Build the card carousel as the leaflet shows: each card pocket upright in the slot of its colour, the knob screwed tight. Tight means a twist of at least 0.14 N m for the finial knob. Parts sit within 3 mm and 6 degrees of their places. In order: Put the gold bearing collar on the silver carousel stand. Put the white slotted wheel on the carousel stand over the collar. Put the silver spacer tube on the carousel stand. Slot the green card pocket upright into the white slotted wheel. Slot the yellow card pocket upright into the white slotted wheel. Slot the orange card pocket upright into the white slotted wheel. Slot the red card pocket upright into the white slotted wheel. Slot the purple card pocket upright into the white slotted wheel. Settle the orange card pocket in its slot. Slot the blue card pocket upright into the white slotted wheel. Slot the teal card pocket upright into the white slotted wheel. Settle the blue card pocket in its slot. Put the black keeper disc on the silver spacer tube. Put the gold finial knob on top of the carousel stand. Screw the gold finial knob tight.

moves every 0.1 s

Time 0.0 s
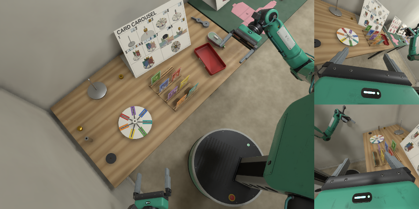C571 R583684371432535436433505574110e690714370 L496693244503542591589458517110e561717151

R501499499 L501499499
B501500497
B503499489
B505498478
B508497466
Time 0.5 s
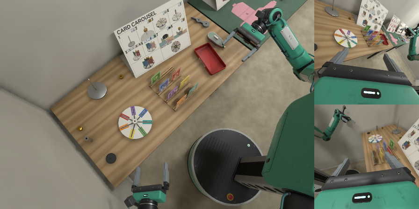C571 R587684375429535439437505577110e693714369 L494693252508542590590458512110e557716155

R501500501 B510496456
B512495448
B514494440
B516493433
B517493428
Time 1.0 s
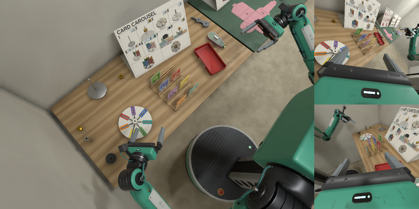C571 R611684390417535457456505589110e712714361 L492693291528542586590458492110e533716180

B517493425
B518492423
B518492423
L501499500 B517493425
B516493428
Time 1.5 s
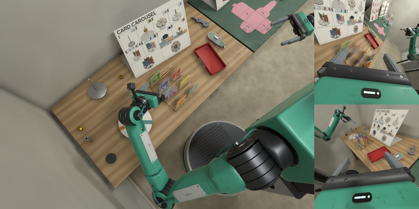C571 R645684401408535483483505598110e733714343 L503693340552542574584458466110e510716222

B515493434
B514494440
B512495448
B510496457
B508497468
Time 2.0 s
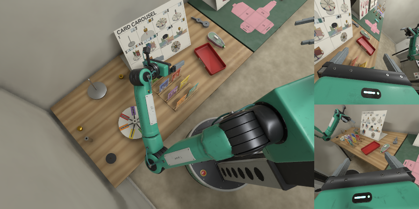C571 R670684402406535501503505600110e745714326 L519693371566542563575458450110e501716256

B505498478
B502499489
hold
hold
hold
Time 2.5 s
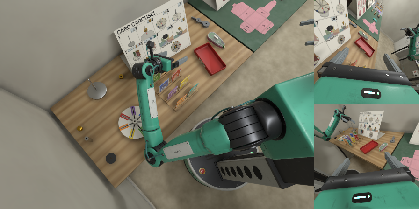C571 R674684401406535504506505600110e747714323 L522693375567542561574458448110e500716263

hold
hold
hold
L490504499500497502495
L478509499500493503486
L464514500500488505500
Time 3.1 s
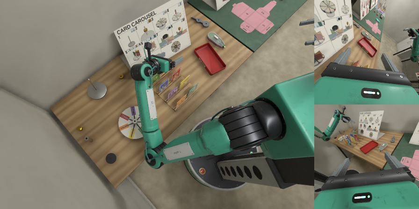C571 R674684402406535504506505600110e747714323 L517695375563544564577459452096e500716261

L453519500500485507490
L448521500500484508500e505501486
L446522500500483509490
L446522500500482509500
L446521499500482509491
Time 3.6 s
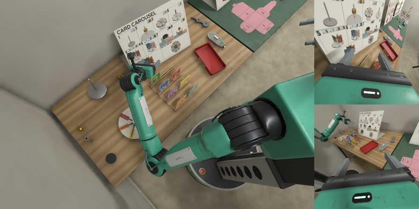C571 R673684401406535504506505600110e747714323 L489707376534551579594472478076e502716254

L446521499501482509500
L446522499501483508493e508506500
L447525499499483508500e508507503
L450528498498482508500
L455533498498482508500
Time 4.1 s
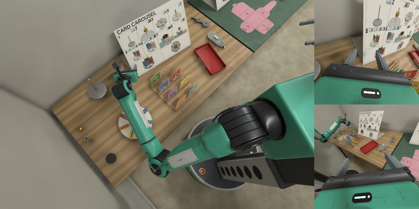C571 R673684402406535504506505600110e747714323 L459721375499555584599487510060e506718253

L459538498497482508500
L465542498497484507500
L472542498497486506503
L483535498498491503500
L493525499499496501495
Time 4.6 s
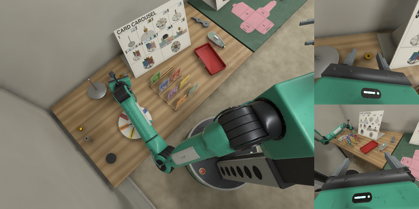C571 R673684402406535504506505600110e747714323 L442742374472557577594499535063e512724257

L499512500499498501500
L501503500
hold
hold
L500499499
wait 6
L501498499
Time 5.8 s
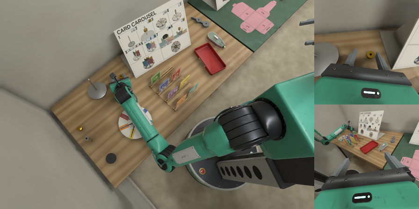C571 R673684401406535504506505600110e747714323 L442746374470558576593500536058e513724258

hold
L500499499
hold
hold
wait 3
L503500504
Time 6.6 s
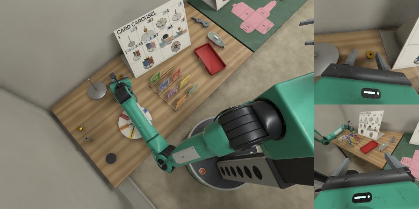C571 R673684401406535504506505600110e747714323 L442745374470558576593500536058e513724258

L506500509
L506500510e505505511
L505500509
L503500505
hold
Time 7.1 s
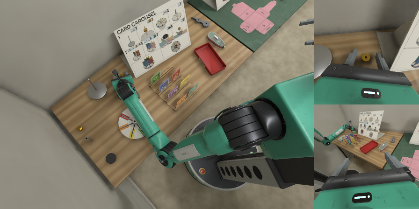C571 R673684402406535504506505600110e747714323 L444746378470558576593500537058e515726262

hold
hold
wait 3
L501504499501500500493
L500509499501500500488
L500510499
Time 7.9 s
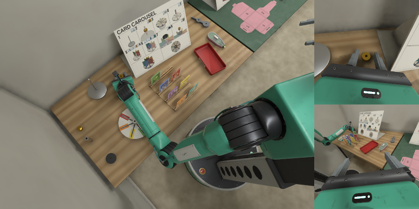C571 R673684401406535504506505600110e747714323 L444749378470557577593500536046e516726262

L500508499
L500505499
hold
hold
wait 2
L500499499500500500460
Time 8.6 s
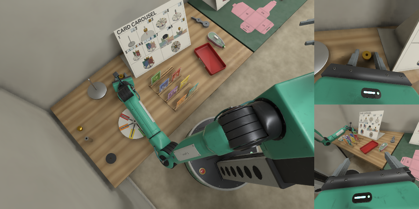C571 R673684402406535504506505600110e747714323 L444751378470557576593500536044e516727262

L500499499500500500460
L501499500500500500466
hold
L500499499
hold
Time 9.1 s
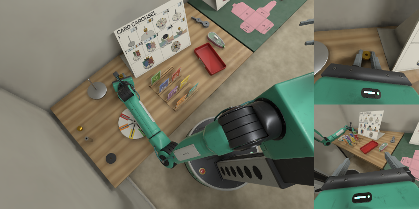C571 R673684402406535504506505600110e747714323 L444751378470557576593500536025e516727262

hold
hold
L500489498
L498477494
L492470481
L486467469500499500500
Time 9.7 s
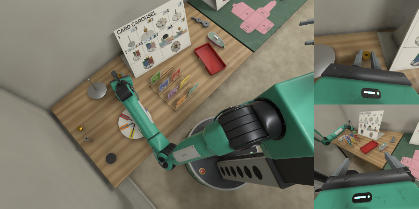C571 R673684402406535504506505600110e747714323 L442743375470557576593500537025e514725259

L482466461
L481467459500499500500
L481467459e493487474
L481467459500498500500e494487476
L481468459e494485476
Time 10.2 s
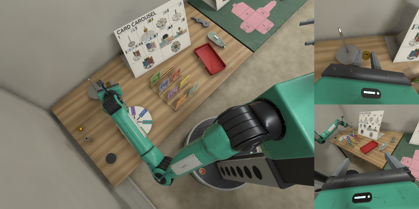C571 R673684401406535504506505600110e747714323 L432724353468557575592500539025e509717243

L481468458500499500500
L481468459500498500500
L482471463
L485481478
L488493492
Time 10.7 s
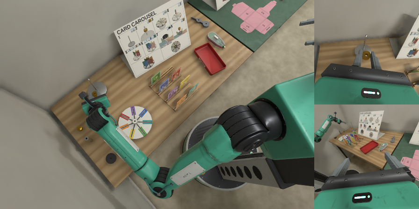C571 R673684401406535504506505600110e747714323 L423709333467557575591500541025e505709233

L493498499
hold
L501499499501499501500
hold
L501499499500500500500
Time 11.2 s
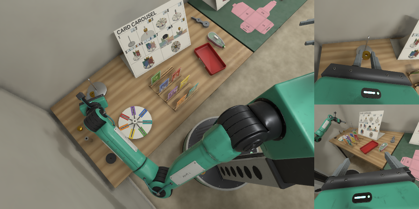C571 R673684401406535504506505600110e747714323 L421709333466557575591500542025e505709234

hold
hold
hold
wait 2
L497499509
L493500519
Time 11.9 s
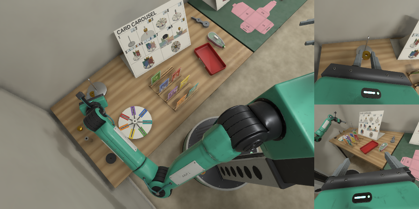C571 R673684401406535504506505600110e747714323 L420709335466557575591500541025e504709235

L489500525
L488499529
L487498531
L488499530
L490500524e488498522
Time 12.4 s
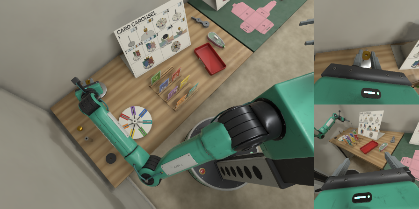C571 R673684402406535504506505600110e747714323 L413710351466557575591500541025e494705246

L493501518
L497504509
L500507502
L501511499
L501515499
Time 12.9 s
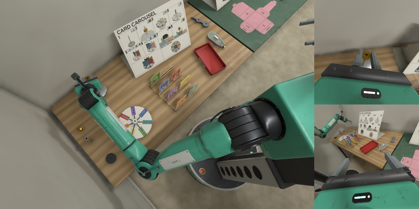C571 R673684401406535504506505600110e747714323 L411714356466557575591500542025e493706251

L501526500
L501536500
L500542500
L500545500
L501541500e511513509
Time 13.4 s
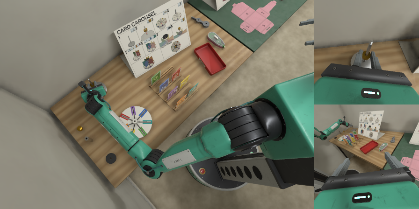C571 R673684401406535504506505600110e747714323 L411734356466557575591500541025e498712252

L501535500e510511509
L501523500e506507507
L501512500
L501504500
hold
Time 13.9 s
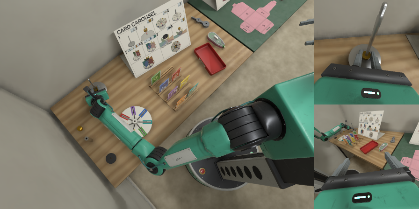C571 R673684401406535504506505600110e747714323 L411746356466557575591500542025e501715255

hold
L500499500500500500500
hold
hold
hold
L500499500500500500517
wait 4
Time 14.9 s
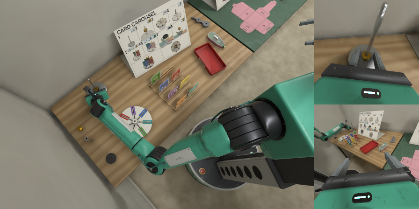C571 R673684401406535504506505600110e747714323 L411746356466557575591500542042e501715255

hold
L501499499
hold
hold
L501499498
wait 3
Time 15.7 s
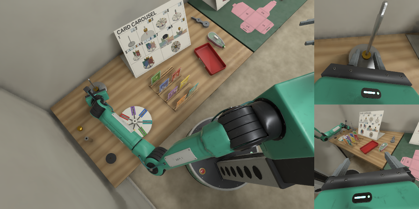C571 R673684401406535504506505600110e747714323 L411746356466557575591500542042e501715255

L504492493
L509486485500500500504
L518482475500501500500
L528481468500503500507
L537486465500504500500e523500461
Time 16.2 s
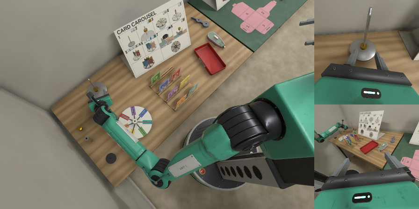C571 R673684401406535504506505600110e747714323 L421738344468557575592500539053e506714242

L542492466500505500500e529501462
L544496467499506499500e531500463
L544496467499506499500e532497464
L545496467500506500500e534495464
L545496467500506500505e536493465
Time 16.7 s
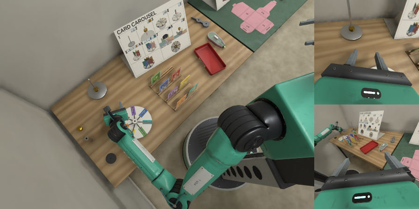C571 R673684401406535504506505600110e747714323 L445736326476558577595500530053e523713221

L545496467499506500500
L545497467499506500500
L543500468500505499497
L539503471500505499500
L526511481500504500500
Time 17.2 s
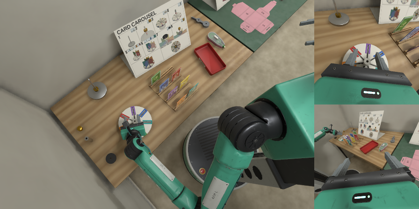C571 R674684401406535504506505600110e747714323 L468736309483560579598500521055e545707205

L511516492
L503512498
hold
hold
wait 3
L499500500
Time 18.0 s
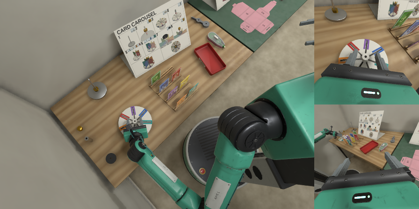C571 R673684401406535504506505600110e747714323 L469740308484559579598500520055e548707204

hold
hold
hold
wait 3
L500507500500500500494
L500513500500500500488
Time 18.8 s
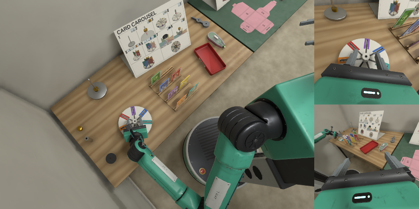C571 R674684401406535504506505600110e747714323 L469742309484559579598500520044e548708205

L500514500
L500513500
L500508500
hold
hold
L500499499500500500460
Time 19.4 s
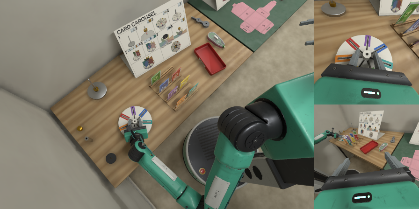C571 R674684401406535504506505600110e747714323 L469747309484559579598500520043e549709206

L500500499500500500460
L500500500500500500460
L500500500500500500476
hold
hold
L499490500
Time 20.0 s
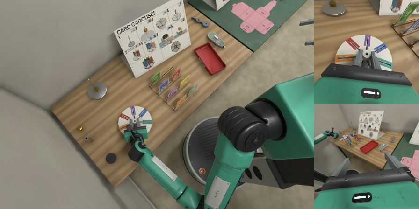C571 R674684401406535504506505600110e747714323 L469746309484559579598500520024e549709206

L498479501
L492468506
L486460511500499500500
L481456514500498500500e470496504
L479455516
